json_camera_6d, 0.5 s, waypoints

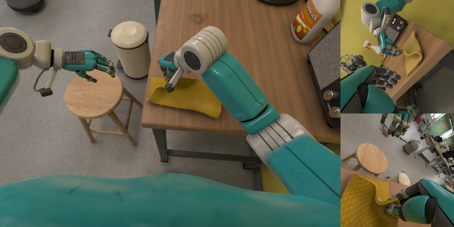R -4 -91 434, 1 42 91, -70 -65 31, 0, tips 9 24 83, 13 34 83, 2 32 84, -8 28 81, -18 30 72. L -169 -92 421, 29 26 92, -94 26 22, 42, tips 10 -5 82, 14 -57 82, 3 -57 83, -8 -57 80, -18 -58 72. Camera 414, 0 -41 -91
{"right": {"position": [-0.004, -0.091, 0.434], "rotation": [-0.719, 0.634, -0.287, -0.695, -0.649, 0.308], "gripper": 0.000, "thumb": [0.009, 0.024, 0.083], "index": [0.013, 0.034, 0.083], "middle": [0.002, 0.032, 0.084], "ring": [-0.008, 0.028, 0.081], "little": [-0.018, 0.030, 0.072]}, "left": {"position": [-0.169, -0.092, 0.421], "rotation": [0.186, 0.928, -0.321, -0.940, 0.263, 0.216], "gripper": 0.042, "thumb": [0.010, -0.005, 0.082], "index": [0.014, -0.057, 0.082], "middle": [0.003, -0.057, 0.083], "ring": [-0.008, -0.057, 0.080], "little": [-0.018, -0.058, 0.072]}}

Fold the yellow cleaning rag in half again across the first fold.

{"right": {"position": [-0.019, -0.106, 0.472], "rotation": [-0.733, 0.618, -0.283, -0.654, -0.528, 0.541], "gripper": 0.000, "thumb": [0.013, 0.055, 0.067], "index": [0.013, 0.018, 0.075], "middle": [0.004, 0.021, 0.077], "ring": [-0.008, 0.029, 0.081], "little": [-0.018, 0.030, 0.072]}, "left": {"position": [-0.169, -0.091, 0.421], "rotation": [0.186, 0.929, -0.321, -0.940, 0.263, 0.216], "gripper": 0.042, "thumb": [0.010, -0.004, 0.082], "index": [0.015, -0.056, 0.083], "middle": [0.003, -0.057, 0.083], "ring": [-0.008, -0.057, 0.080], "little": [-0.018, -0.058, 0.072]}}
